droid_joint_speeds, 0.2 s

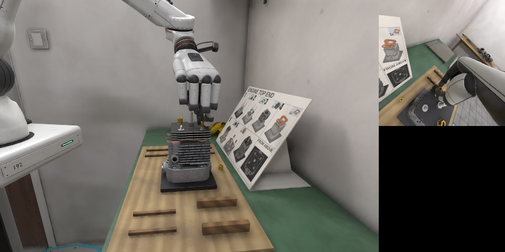R joints -25 21 102 -63 73 87, 626 122 1008, 0 0 -100, 50 -86 0, 5, tips 21 47 177, 22 84 178, 9 62 105, -14 57 94, -30 55 84. Torso joints 548. Base. Camera 686 -410 1144, -18 94 -28, 98 18 -1

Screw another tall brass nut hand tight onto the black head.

[-0.01, 0.07, -0.10, -0.01, 0.19, 0.06, 0.99, 0.000, 0.007, -0.004, 0.000, 0.000, 0.000, 0.000, 0.000, 0.000, 0.000, 0.000, 0.000, 0.000, 0.000, 0.000, 0.000, 0.000, 0.000, 0.00]
